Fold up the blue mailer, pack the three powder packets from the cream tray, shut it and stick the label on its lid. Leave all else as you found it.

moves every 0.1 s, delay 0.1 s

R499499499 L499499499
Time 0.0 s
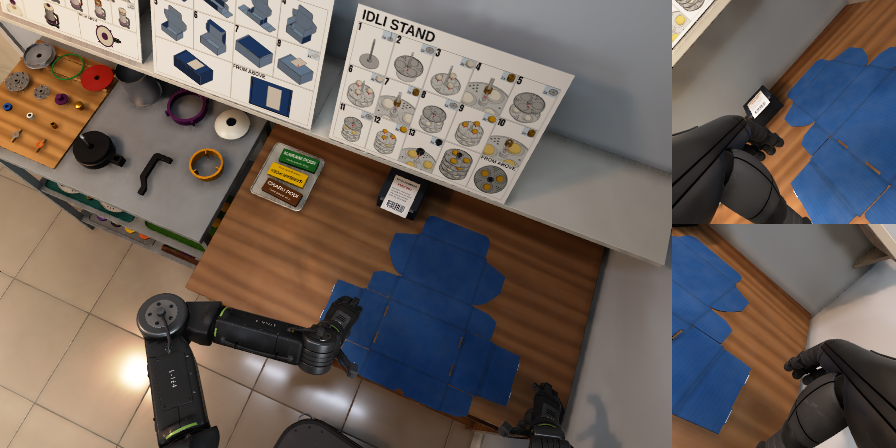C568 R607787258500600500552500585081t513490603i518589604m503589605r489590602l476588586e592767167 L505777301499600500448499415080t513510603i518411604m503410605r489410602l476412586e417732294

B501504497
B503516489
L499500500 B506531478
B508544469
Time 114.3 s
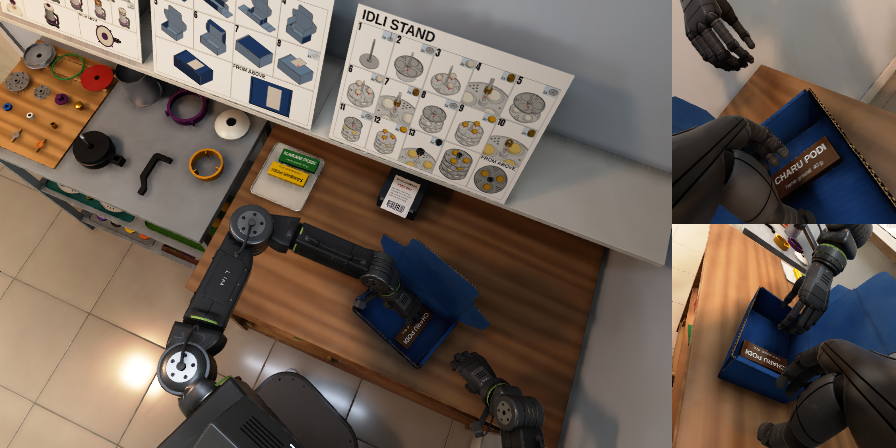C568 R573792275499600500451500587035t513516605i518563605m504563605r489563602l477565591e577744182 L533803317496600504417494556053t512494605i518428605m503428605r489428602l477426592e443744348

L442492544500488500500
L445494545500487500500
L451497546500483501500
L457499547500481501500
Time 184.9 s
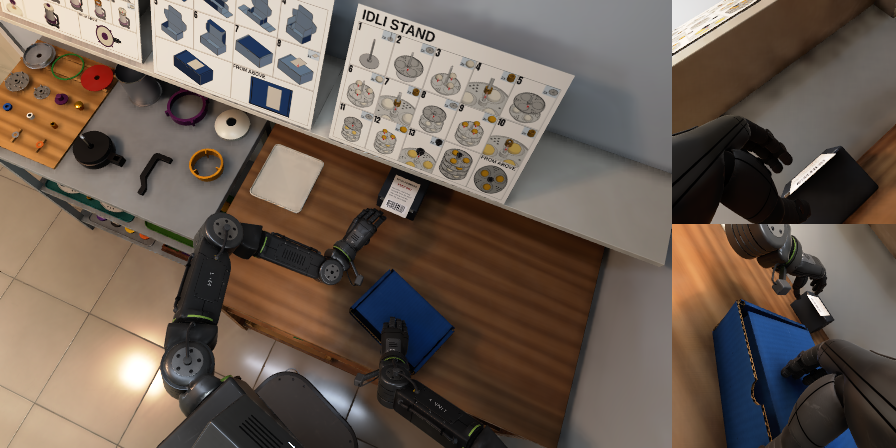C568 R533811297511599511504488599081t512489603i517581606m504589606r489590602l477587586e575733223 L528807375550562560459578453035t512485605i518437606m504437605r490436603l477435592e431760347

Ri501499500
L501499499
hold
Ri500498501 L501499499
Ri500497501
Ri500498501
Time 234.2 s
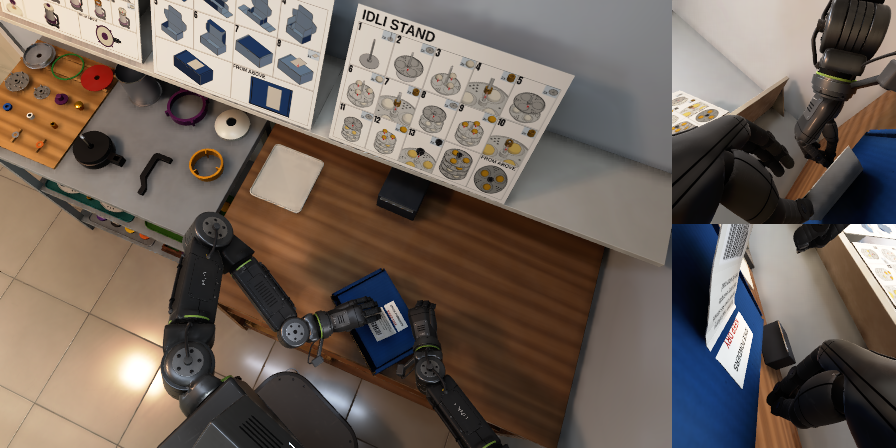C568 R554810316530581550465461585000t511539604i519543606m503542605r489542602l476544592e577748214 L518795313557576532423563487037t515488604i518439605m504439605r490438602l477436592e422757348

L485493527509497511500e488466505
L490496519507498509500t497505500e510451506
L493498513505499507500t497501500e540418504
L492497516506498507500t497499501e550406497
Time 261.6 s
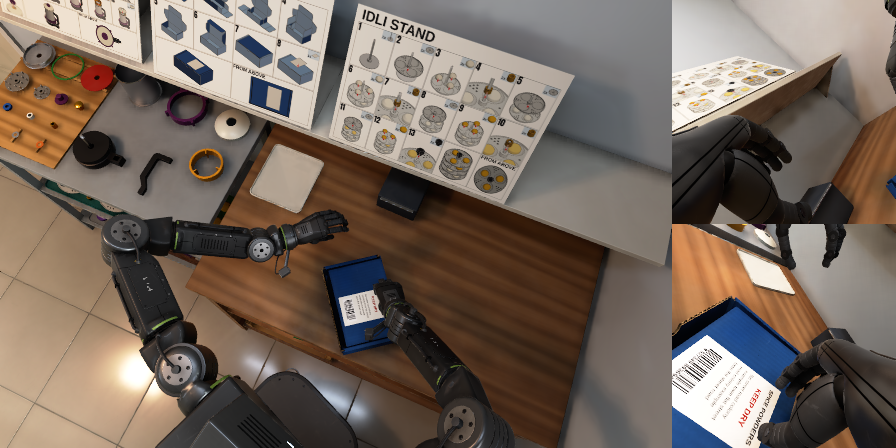C568 R526805321495600500480499598036t512515605i518564606m503564605r489563602l477565592e555711247 L498785364568569525434572480040t513487604i518435605m504434605r490434602l477432592e386742338

R494512497 L496497511
hold
hold
hold
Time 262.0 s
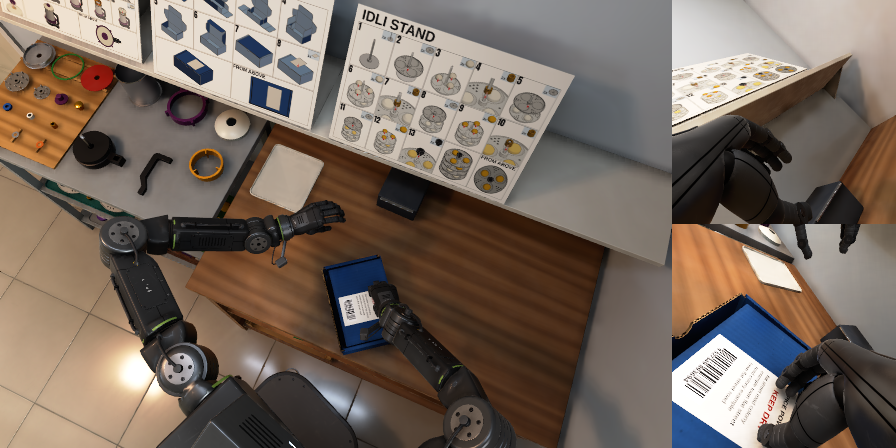C568 R524808320495600499480500598036t512515605i518564606m503564605r489564602l477565592e558716247 L498784367570568524436574479040t513487604i518435605m504434605r490434602l477432592e385742337

hold
hold
L501499498
R500500497 L502499497
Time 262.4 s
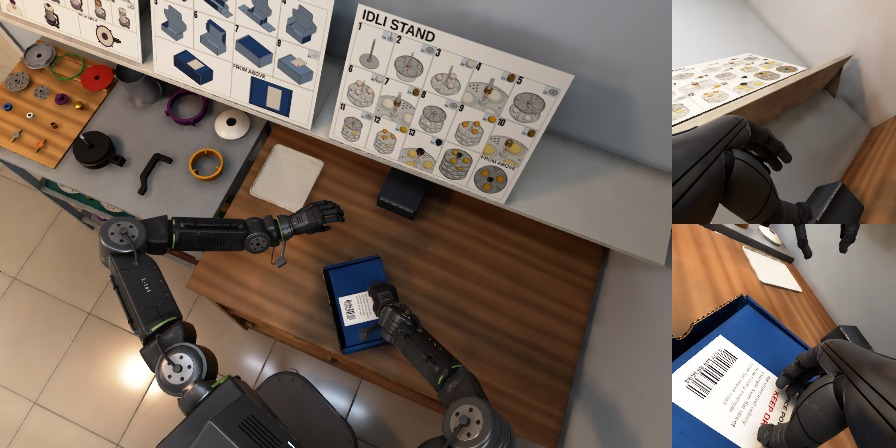C568 R524808321495600499480500598036t512515605i518564606m503564605r489564602l477565592e558716247 L498784367570568524436574479040t513487604i518435605m504434605r490434602l477432592e385742337

hold
L501499497
R500500498
hold
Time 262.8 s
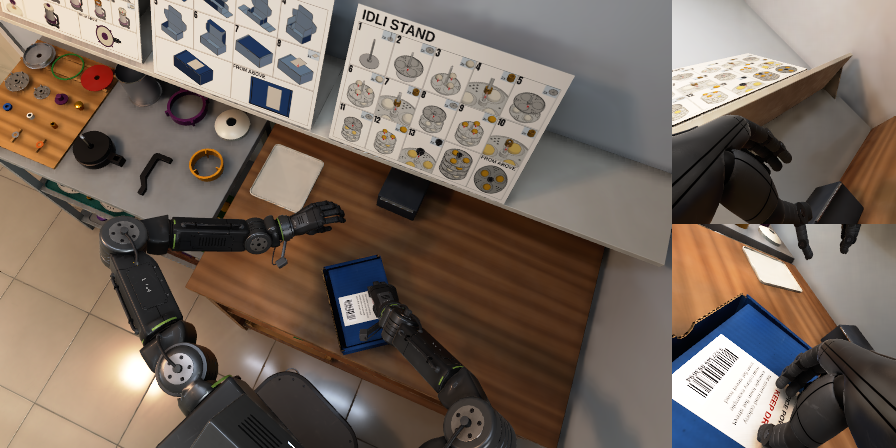C568 R524808320495600499480500598036t512515605i518564606m503564605r489564602l477565592e558716247 L498784366570568524436574479040t513487604i518435605m504434605r490434602l477432592e385742337

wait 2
R499502499
R499504499e504510500
R500505499e505511499
R500505498e507514498
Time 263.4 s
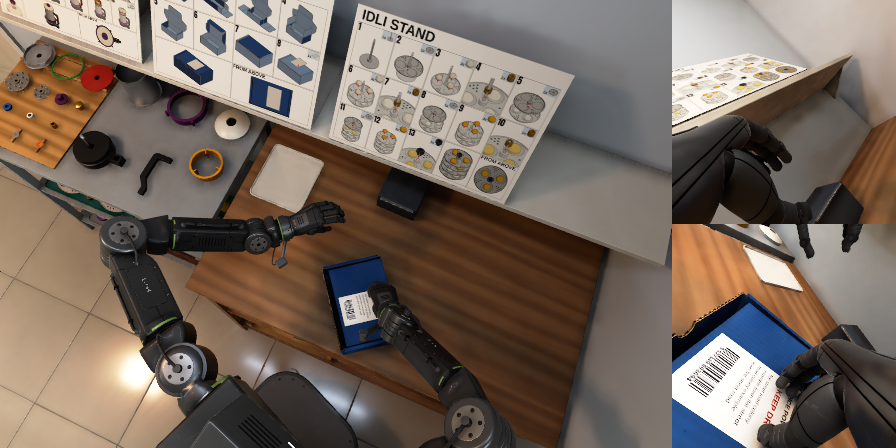C568 R524809320495600499480500598036t512515605i518564606m503564605r489564602l477565592e559718246 L498784366570568524436574479040t513487604i518435605m504434605r490434602l477432592e385742337

R500506498e506513498
R500507498e506514498
R500499498m500500501e498499502
Re496495503
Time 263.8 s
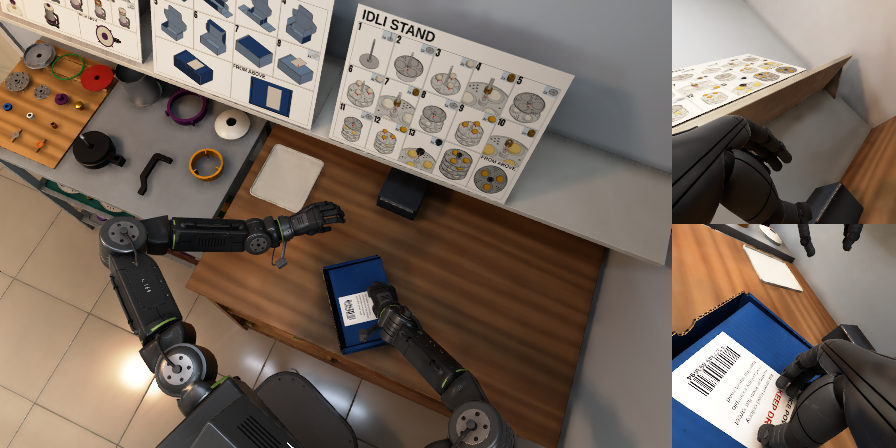C568 R524809320495600500480499598036t512515604i518564606m503564604r489564602l477565592e561721245 L498784366570568524436574479040t513487604i518435605m504434605r490434602l477432592e386742338

Rt501500500
hold
hold
R500500498
hold
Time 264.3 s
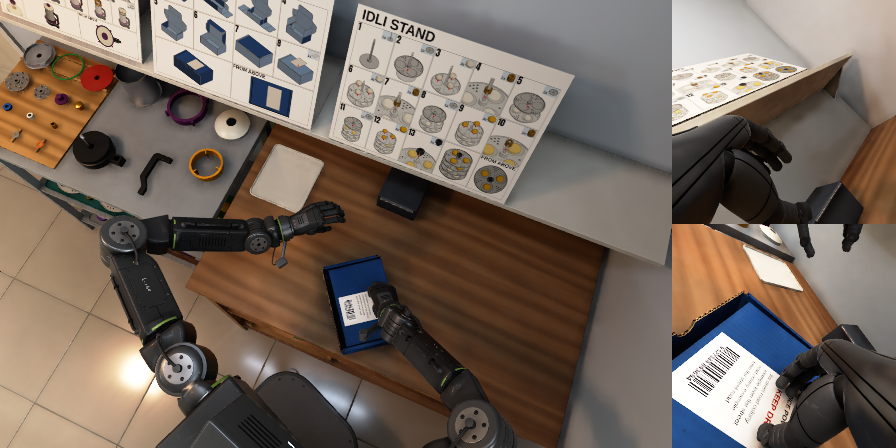C568 R524809320495600500480499598036t513515604i518564606m503564605r489564602l477565592e560720246 L498784366570568524436574479040t513487604i518435605m504434605r490434602l477432592e386742338

R500501498
R500502498e503507499
hold
hold
hold
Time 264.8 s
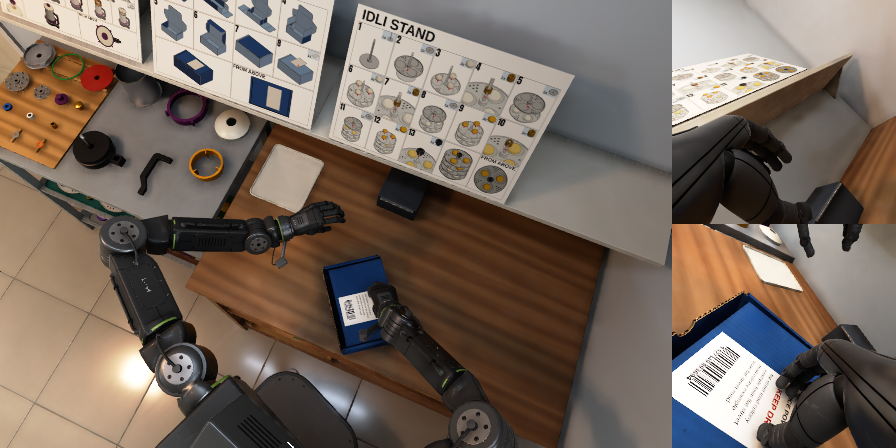C568 R524809320495600500480499598036t513515604i518564606m503564605r489564602l477565592e561721245 L498784366570568524436574479040t513487604i518435605m504434605r490434602l477432592e386742338

hold
R494497496e502504499
R488493495e504506497
R478494493e506514497
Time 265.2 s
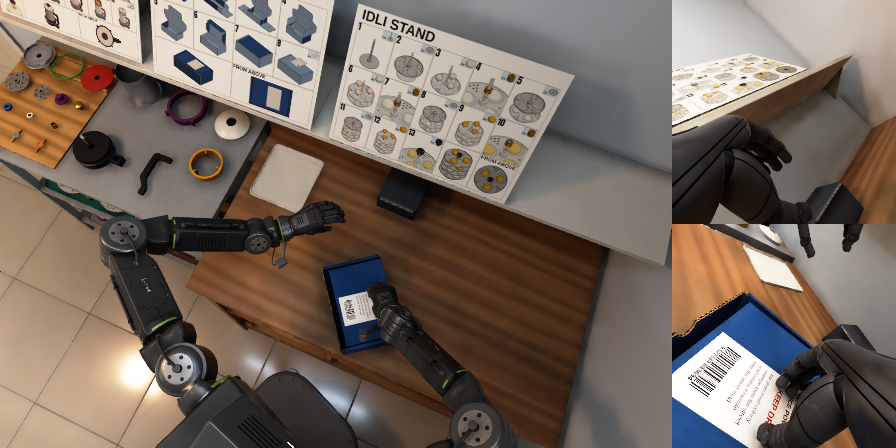C568 R523809320495600500480499598036t513515604i518564606m503564605r489564602l477565592e562722245 L498784366570568524436574479040t513487604i518435605m504434605r490434602l477432592e386742338

R473497492e506520499
R477504493e504523502
R487509495
hold
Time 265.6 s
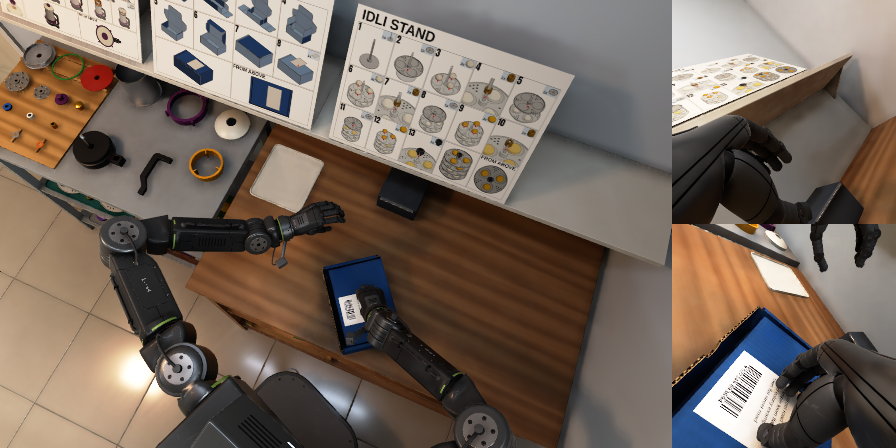C568 R516809318495600499480500598036t513515604i518564606m503564606r489564602l477565592e564728244 L498784366570568524436574479040t513487604i518435605m504434605r490434602l477432592e386742338

R499505498
hold
hold
R500503498
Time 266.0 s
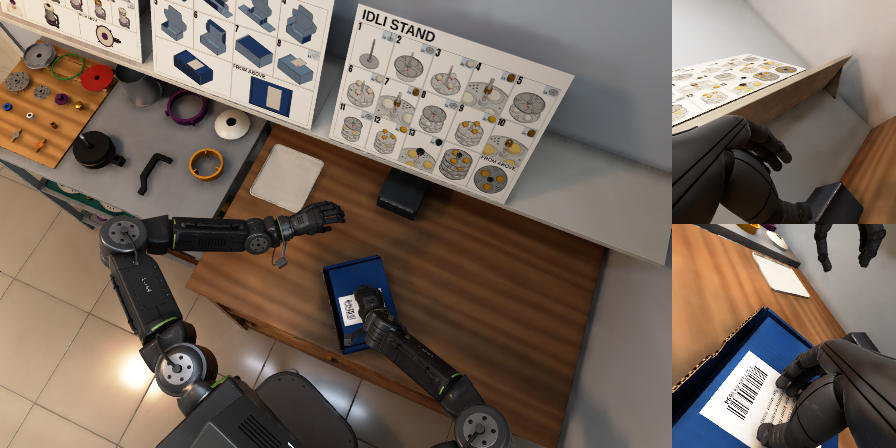C568 R516809318495600500480499598036t513515604i518564606m503563605r489564602l477565592e564729244 L498784366570568524436574479040t513487604i518435605m504434605r490434602l477432592e386742338

hold
R497500497
R491495496t499500500
R482493494
R474494492e497508505
R474498492e498515505
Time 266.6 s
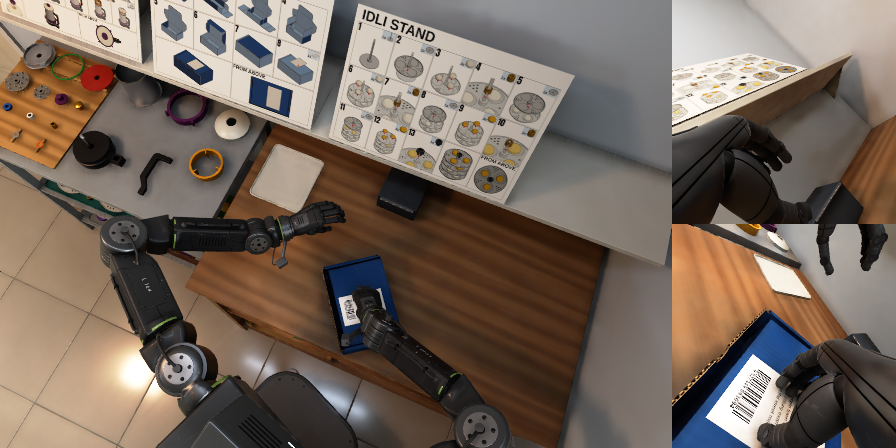C568 R512808317495600500480499598036t512515604i518564606m503564606r489564602l477565592e563729245 L498784366570568524436574479040t513487604i518435605m504434605r490434602l477432592e386742338

R482506494e499517504
R492508497e499513503
Re499507502
hold
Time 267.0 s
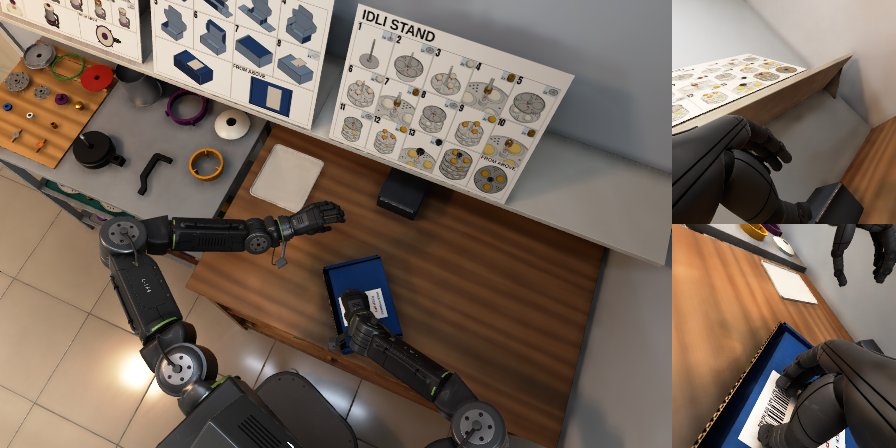C568 R507810316495600500480499598036t512515604i518564606m503563605r489564602l477565592e563734246 L498784366570568524436574479040t513487604i518435605m504434605r490434602l477432592e385743337

hold
hold
R503485498
R509469497500501500500
R524460492503502500500
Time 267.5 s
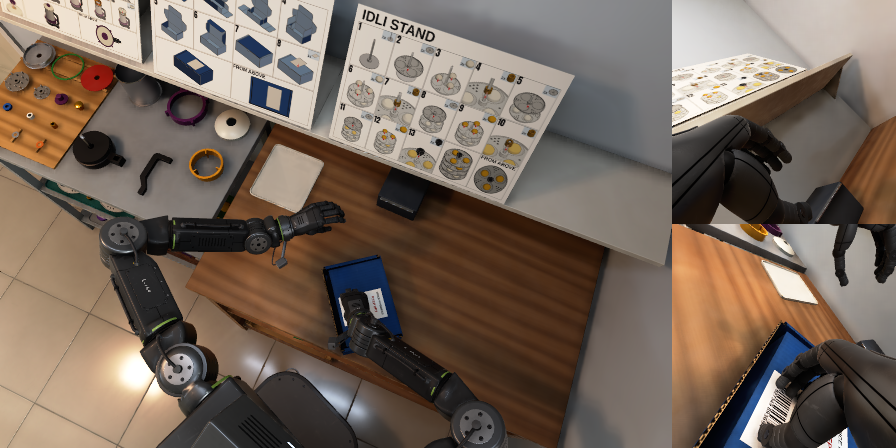C568 R507808316495600500480499598036t512515604i518564606m503564605r489564602l477565592e563731245 L498784366570568524436574479040t513487604i518435605m504434605r490434602l477432592e385743337

R541463486506503500500t501500500
R556470481508504500500
R565474479509505500500e526486442
R568477479508505499500
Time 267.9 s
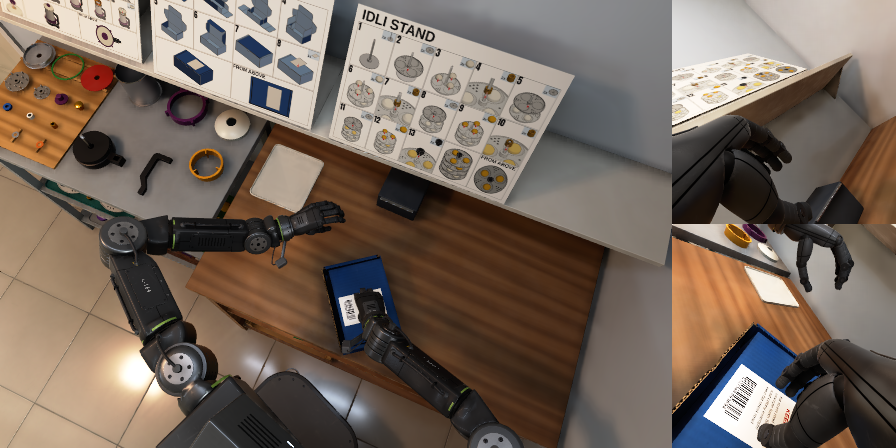C568 R520796312495600506483493598036t513515604i518564606m503564606r489564602l477565592e571725230 L498784366570567524436574479040t513487604i518435605m504434605r490434602l477432592e385743337

R568478479508505499500
R567478479509505499500
R567479479509505499500
R567479480509506499500e504490451
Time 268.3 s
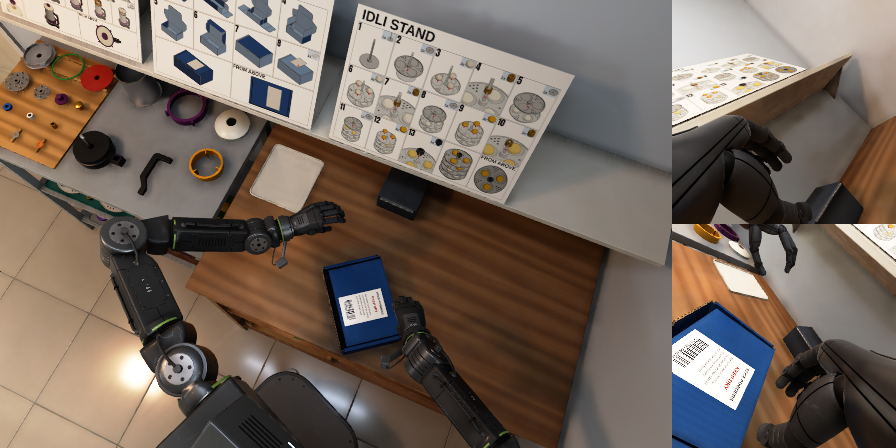C568 R542789306496599517489483598036t513515604i518564606m503564606r489564602l477565592e576722211 L498784366570568524436574479040t513487604i518435605m504434605r490434602l477432592e385742337

R563480482509505499500e501492459
R546485487e500495471
R525491493504502500500e500499485
Re500501496
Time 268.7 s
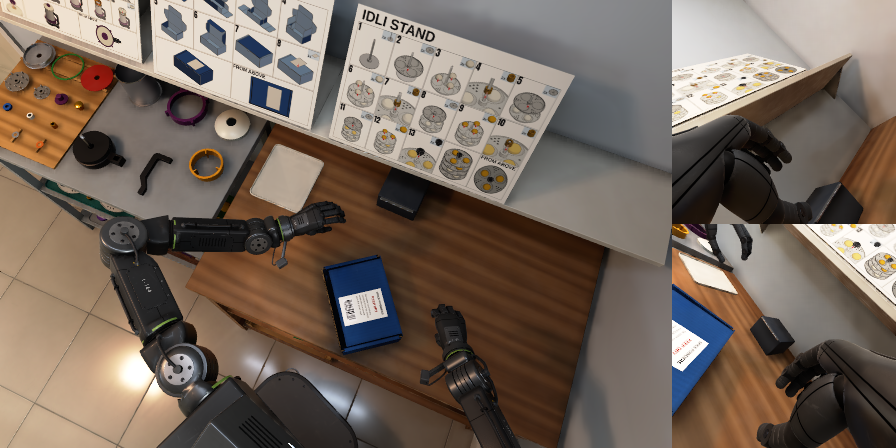C568 R561783302498597525493475596036t513515604i518564606m503564606r489564602l477565592e577720199 L498784366570568524436574479040t513487604i518435605m504434605r490434602l477432592e385742337

hold
hold
hold
hold
hold
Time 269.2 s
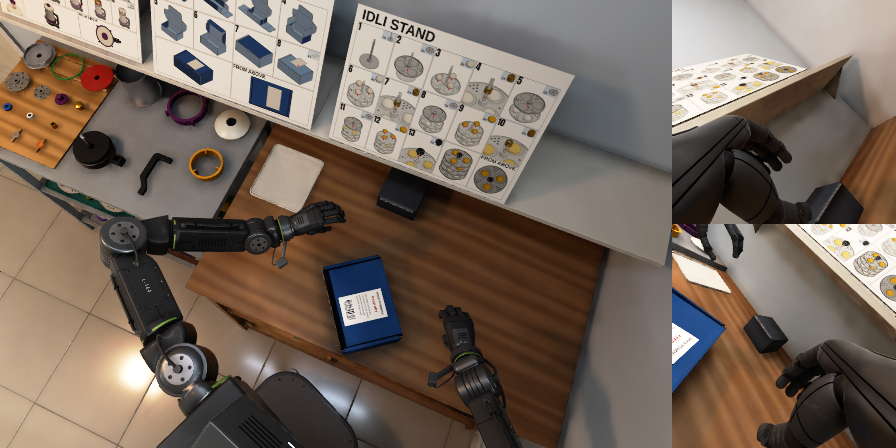C568 R562783302498597526494474596036t513515604i518564606m503564606r489564602l477565592e577720199 L498784366570568524436574479040t513487604i518435605m504434605r490434602l477432592e385742337

R498500499
hold
hold
hold
hold
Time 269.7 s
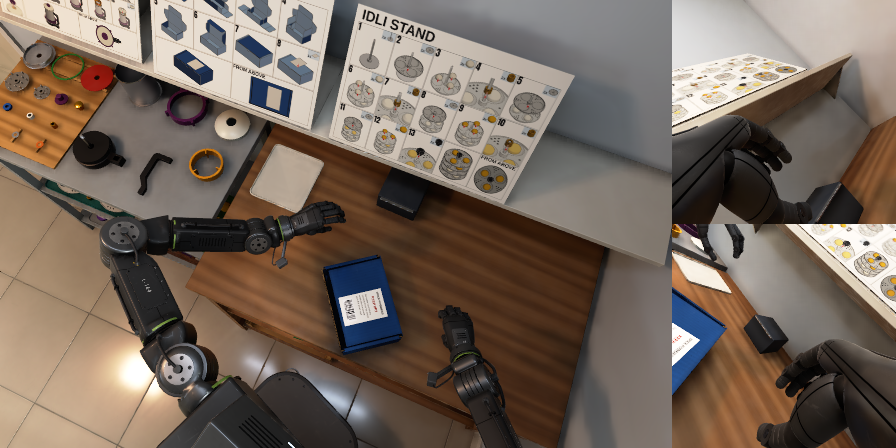C568 R562783302498597526494474596036t513515604i518564606m503564606r489564602l477565592e577721199 L498784366570568524436574479040t513487604i518435605m504434605r490434602l477432592e385742337

hold
hold
hold
hold
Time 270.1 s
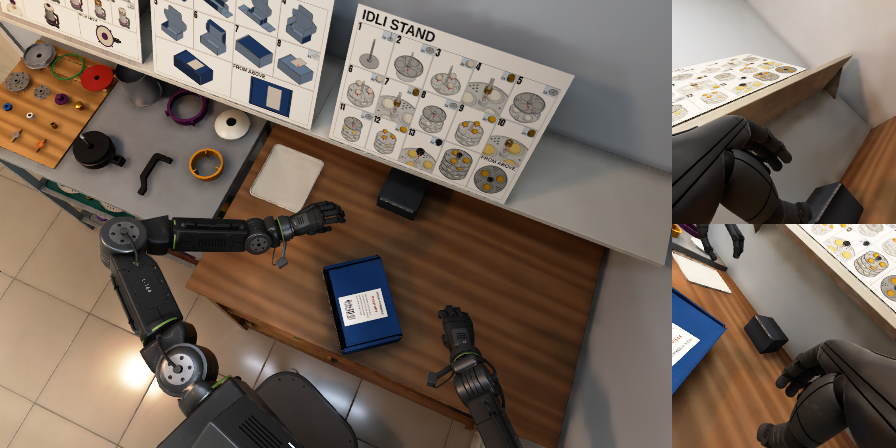C568 R562783302498597526494474596036t513515604i518564606m503564606r489564602l477565592e577721199 L498784366570568524436574479040t513487604i518435605m504434605r490434602l477432592e385742337

hold
hold
hold
hold
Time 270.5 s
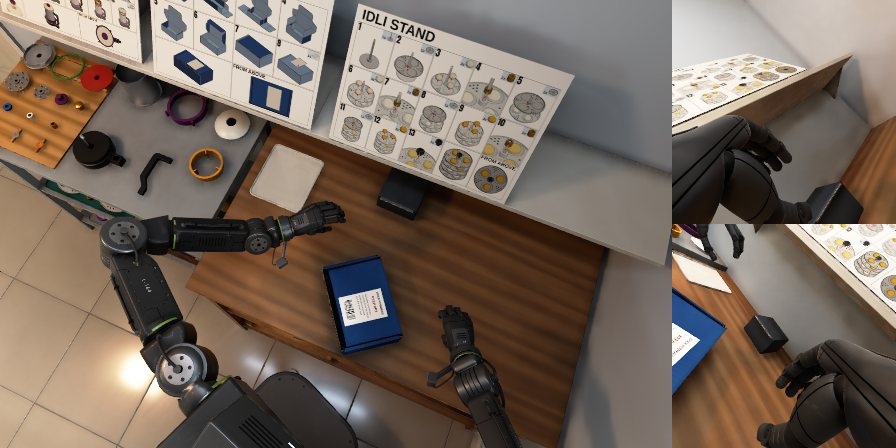C568 R562783302498597526494474596036t513515604i518564606m503564606r489564602l477565592e577721199 L498784366570568524436574479040t513487604i518435605m504434605r490434602l477432592e385742337

done
